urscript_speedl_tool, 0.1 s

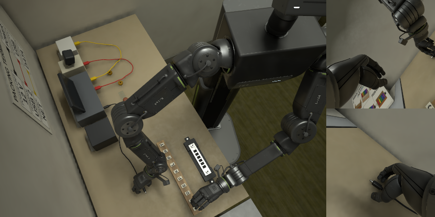R -80 1185 147, 6 99 -11, -88 -1 -48, 37, tips 13 14 105, 20 64 105, 5 64 105, -8 34 55, -18 33 50. L 136 1056 76, -56 64 -53, 67 73 17, 9, tips 13 -28 105, 18 -50 106, 3 -50 106, -10 -51 102, -23 -52 92. Base. Camera 1198, 1 91 42, 100 -1 0

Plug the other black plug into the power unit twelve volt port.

speedl(in_tool([0.000, 0.000, 0.000, 0.00, 0.00, 0.00]), a=5) # right
rq_move(157) # right
set_thumb([0.000, 0.054, 0.005]) # right
set_index([0.000, -0.048, 0.001]) # right
set_middle([-0.005, -0.045, -0.001]) # right
set_ring([0.000, 0.000, 0.000]) # right
set_little([0.000, 0.000, 0.000]) # right
speedl(in_tool([0.000, 0.000, 0.000, 0.00, 0.00, 0.00]), a=5) # left
rq_move(226) # left
set_thumb([0.000, 0.000, 0.000]) # left
set_index([0.000, 0.000, 0.000]) # left
set_middle([0.000, 0.000, 0.000]) # left
set_ring([0.000, 0.000, 0.000]) # left
set_little([0.000, 0.000, 0.000]) # left
set_base([0.000, 0.000, 0.00])
